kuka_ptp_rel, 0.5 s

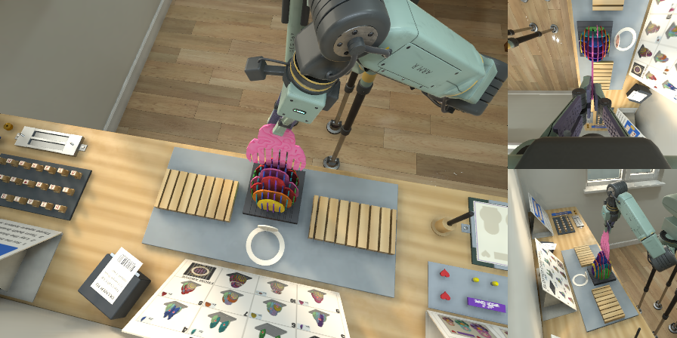R joints -47 115 48 93 50 112 20, 601 -94 1190, 0 -25 -97, 100 1 0, 2. Torso joints 611. Camera 870 -55 1650, -36 -14 -92, -22 97 -6

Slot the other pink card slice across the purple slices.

PTP_REL {A1 -0.57, A2 -1.25, A3 0.43, A4 2.07, A5 0.53, A6 -1.02, A7 -0.28}
GRIP(0.0)
